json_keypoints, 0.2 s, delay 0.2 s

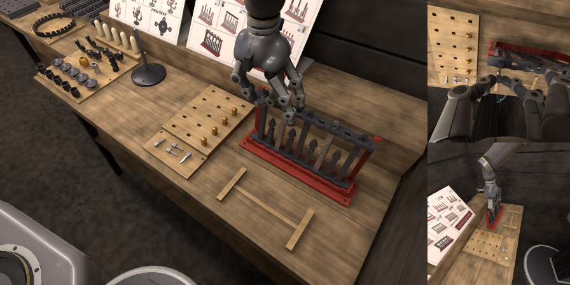R 628 -151 230, 2 -2 -100, -8 -100 2, 7, tips 0 -17 175, 30 94 176, 0 14 178, -30 94 176. Base. Camera 170 -303 668, 52 33 -79, 47 -88 -6
{"arm": {"points": [626.3, -148.2, 349.6, 629.6, -136.9, 229.4, 627.4, -164.3, 229.9], "thumb": [0.0, -16.7, 175.4], "index": [30.3, 94.4, 176.2], "middle": [0.0, 14.1, 177.6], "ring": [-30.3, 94.2, 175.9]}, "base": [0.0, 0.0, 0.000]}

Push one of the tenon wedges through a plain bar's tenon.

{"arm": {"points": [631.4, -149.2, 349.4, 634.6, -141.6, 229.3, 633.0, -161.6, 229.6], "thumb": [0.0, -11.0, 173.2], "index": [30.3, 94.6, 176.1], "middle": [0.0, 4.2, 173.9], "ring": [-30.3, 95.1, 175.7]}, "base": [0.1, 0.0, 0.000]}
